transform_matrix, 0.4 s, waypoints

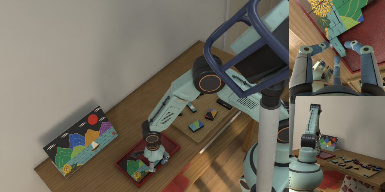R 338 352 35, 2 2 -100, 49 -87 -1, 46, tips 0 -31 147, 27 16 147, -27 16 147. Base. Camera -226 748 1221, 56 -40 -73, -69 -71 -13
matrix: 0.873 0.487 0.017 0.338 0.487 -0.873 0.023 0.352 0.026 -0.011 -1.000 0.035; gripper: 0.046; thumb: 0.000 -0.031 0.147; index: 0.027 0.016 0.147; middle: -0.027 0.016 0.147
base: 0.000 0.000 0.000

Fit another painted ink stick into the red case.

matrix: 0.873 0.487 0.018 0.338 0.487 -0.873 0.023 0.321 0.026 -0.011 -1.000 0.062; gripper: 0.061; thumb: 0.000 -0.039 0.147; index: 0.033 0.020 0.147; middle: -0.034 0.020 0.147
